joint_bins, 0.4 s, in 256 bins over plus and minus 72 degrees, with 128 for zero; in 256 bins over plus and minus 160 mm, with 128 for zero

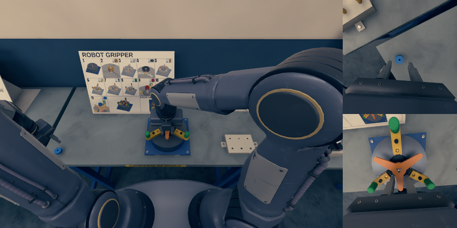R joints -56 33 -19 108 -6 54 43, 348 17 102, 0 0 -100, 0 -100 0, 28. L joints -3 18 -59 107 5 47 5, 300 494 60, 0 0 -100, 86 -51 0, 45. Torso joints 501. Base. Head 0 54. Camera 45 2 645, 58 0 -81, 0 -100 0

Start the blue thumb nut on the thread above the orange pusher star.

130 112 125 130 123 140 123 92 128 128 128 128 128 128 128 105 128 128 128 128 128 128
